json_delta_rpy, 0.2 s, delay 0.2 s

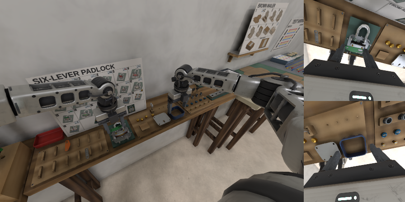R 476 -356 55, 0 0 -100, 6 -100 0, 91. L 472 -23 72, 0 0 -100, 13 -99 0, 55. Base. Camera 117 -36 487, 70 -32 -64, -42 -91 0

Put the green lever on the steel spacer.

{"left": {"position": {"x": -0.7, "y": -0.9, "z": -1.0}, "grip": 0.46}}
